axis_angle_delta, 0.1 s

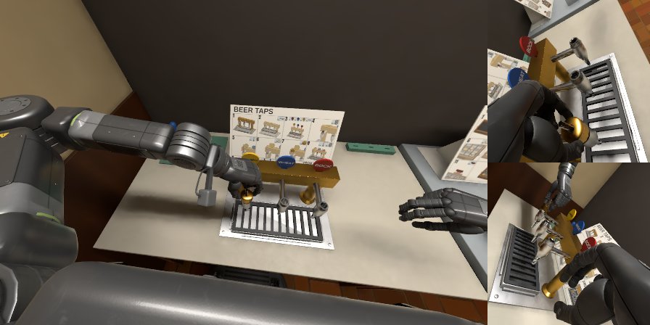R 251 -387 222, 14 38 -91, 31 86 40, 26, tips 15 26 124, 24 67 126, 7 68 126, -10 40 66, -21 39 60. L 280 26 205, -6 -3 -100, -34 94 0, 18, tips 15 -24 125, 16 -70 126, 7 -44 70, -10 -42 62, -22 -41 56. Base. Head 7 52. Camera 75 7 625, 60 7 -80, 12 -99 0

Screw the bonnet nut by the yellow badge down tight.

right position: 0.0 0.0 0.0; gripper: 2.6; thumb: 0.0 -0.1 0.0; index: 0.0 -0.1 0.0; middle: 0.0 0.0 0.0; ring: 0.0 0.0 0.0; little: 0.0 0.0 0.0
left position: 0.0 0.0 0.0; gripper: 0.2; thumb: -0.7 -1.3 -0.2; index: 0.7 1.3 -0.2; middle: 0.0 0.0 -0.1; ring: 0.0 0.0 0.0; little: 0.0 0.0 0.0
base: 0.0 0.0 0.0
head: -0.1 0.0
